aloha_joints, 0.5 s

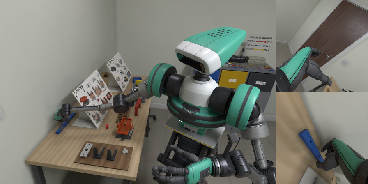R joints 22 41 27 50 -19 -69 13, 293 -789 864, -58 -22 -79, 47 -88 -9, 22, tips 15 21 125, 15 73 125, 6 43 74, -10 40 66, -22 39 59. L joints 16 31 -3 129 69 -50 68, 461 78 1226, 9 -99 -10, -100 -9 -2, 96, tips 15 12 123, 21 -106 124, 4 -106 125, -13 -107 122, -28 -104 102. Torso joints 333. Base. Camera 864 265 1686, -71 -53 -47, -61 79 3
[0.279, 0.539, -0.049, 2.259, 1.196, -0.878, 1.192, 1.00, 0.015, 0.012, 0.123, 0.021, -0.106, 0.124, 0.004, -0.106, 0.125, -0.013, -0.107, 0.122, -0.028, -0.104, 0.102, 0.379, 0.724, 0.475, 0.875, -0.337, -1.197, 0.224, 0.23, 0.015, 0.021, 0.125, 0.015, 0.073, 0.125, 0.006, 0.043, 0.074, -0.010, 0.040, 0.066, -0.022, 0.039, 0.059, 0.333, 0.000, 0.000, 0.000]

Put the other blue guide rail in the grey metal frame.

[0.282, 0.537, -0.053, 2.258, 1.192, -0.878, 1.194, 1.00, 0.015, 0.012, 0.123, 0.021, -0.106, 0.124, 0.004, -0.106, 0.125, -0.013, -0.107, 0.122, -0.028, -0.104, 0.102, 0.403, 0.723, 0.458, 0.812, -0.352, -1.158, 0.251, 0.22, 0.015, 0.021, 0.125, 0.015, 0.072, 0.125, 0.007, 0.044, 0.074, -0.010, 0.040, 0.065, -0.021, 0.039, 0.060, 0.333, 0.000, 0.000, 0.000]
